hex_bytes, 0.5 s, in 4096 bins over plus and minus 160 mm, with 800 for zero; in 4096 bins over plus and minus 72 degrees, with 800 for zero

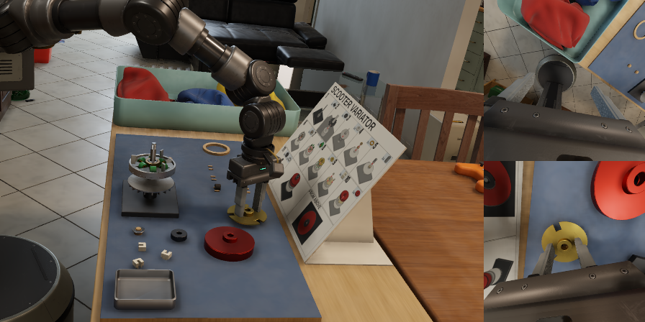R 94 586 1092, 0 100 0, -77 0 -63, 40. L -319 299 1624, 0 100 0, 52 0 -85, 110. Base. Camera 623, 5 40 92, 99 -13 0

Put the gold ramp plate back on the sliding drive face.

7FA7F481D8007FF7F8B55800800800800800800000800800800
